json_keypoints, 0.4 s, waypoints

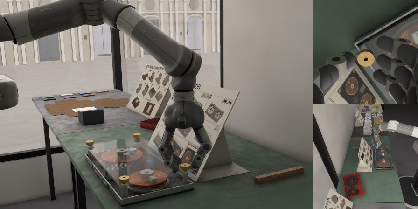R 543 -391 935, 0 0 -100, -76 65 0, 34, tips 0 -29 176, 30 25 178, 0 28 178, -30 25 178. Base. Camera -5 -1200 1292, 49 85 -19, 86 -50 -4
{"arm": {"points": [543.5, -390.7, 1055.3, 563.6, -408.5, 935.4, 522.9, -373.8, 935.3], "thumb": [0.0, -29.2, 175.6], "index": [30.3, 24.7, 177.8], "middle": [0.0, 27.7, 178.2], "ring": [-30.3, 24.7, 177.7]}, "base": [0.0, 0.0, 0.000]}

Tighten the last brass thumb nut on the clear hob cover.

{"arm": {"points": [542.8, -390.8, 1055.0, 568.7, -386.6, 935.0, 517.1, -396.1, 935.0], "thumb": [0.0, -28.7, 176.2], "index": [30.3, 26.7, 178.3], "middle": [0.0, 26.4, 178.3], "ring": [-30.3, 26.3, 177.8]}, "base": [-0.3, 0.0, -0.001]}
